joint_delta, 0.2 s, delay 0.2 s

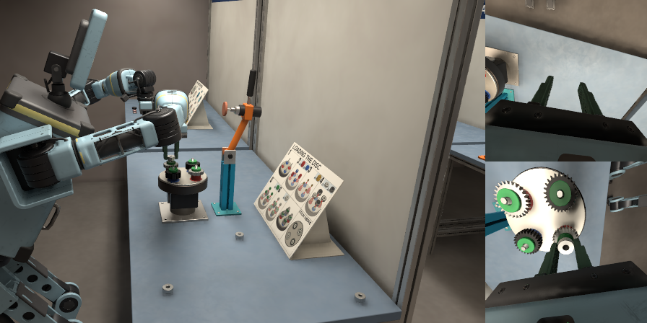R joints 133 1 -91 78 -75 92 168, 487 64 215, 0 0 -100, -100 1 0, 29. L joints 132 63 -82 112 -76 106 -137, 445 327 254, 0 -1 -100, 13 99 -1, 48. Torso joints 390. Base. Camera 119 -1413 719, 39 86 -32, 92 -39 6

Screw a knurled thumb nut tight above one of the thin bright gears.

R500499500499500501501516
